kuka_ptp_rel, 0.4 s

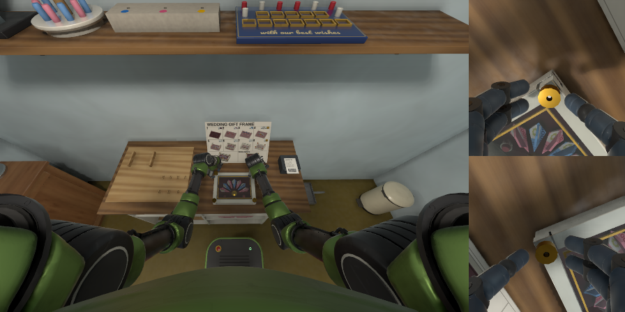R joints -16 10 76 -24 -55 -139, 568 -119 873, -6 1 -100, -96 28 6, 38, tips 0 -28 146, 12 27 146, -12 27 146. L joints -8 9 76 24 -55 139, 565 121 872, -6 3 -100, 75 -66 -6, 38, tips 0 28 145, 12 -27 146, -12 -27 147. Torso joints 794. Base. Head 0 57. Camera 123 1 1786, 53 0 -85, 0 -100 0

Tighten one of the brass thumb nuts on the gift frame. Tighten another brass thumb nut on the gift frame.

R: PTP_REL {A1 1.94, A2 -0.51, A3 0.22, A4 12.05, A5 3.72, A6 -20.46}
R: GRIP(37.9)
L: PTP_REL {A1 -1.94, A2 -0.74, A3 0.41, A4 -12.11, A5 4.16, A6 20.67}
L: GRIP(37.1)
